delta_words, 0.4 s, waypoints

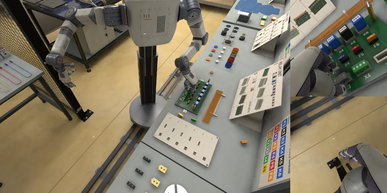R -541 809 842, 13 71 69, -12 71 -70, 96, tips 15 -12 123, 21 106 124, 4 106 125, -13 107 122, -28 104 102. L 307 874 776, -3 100 1, -85 -3 53, 11, tips 15 -28 124, 15 -63 125, 6 -44 64, -10 -42 57, -22 -41 52. Base. Camera 910, -1 78 63, 100 2 0

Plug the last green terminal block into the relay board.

R down 1 tipnear 1t500500500 L up 4 tipaway 0 open 2t500500501i500497500m500500508r500502505l500501506 B500500500
